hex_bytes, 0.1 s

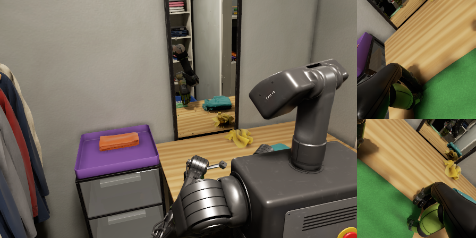R 253 751 1001, 0 100 1, -26 -1 97, 34, tips 15 22 124, 21 72 125, 4 71 125, -13 72 122, -27 74 109. L 39 763 978, 0 100 2, 16 1 -99, 2, tips 16 -40 124, 21 -57 125, 4 -56 126, -13 -51 122, -28 -53 109. Base. Camera 1580, -2 40 92, 100 6 0

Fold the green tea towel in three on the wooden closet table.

7FF804827800800800A4B800800800800800800800800800800800800800800800800800800800800800F9B800800800800800800800800800800800800800800800800800800
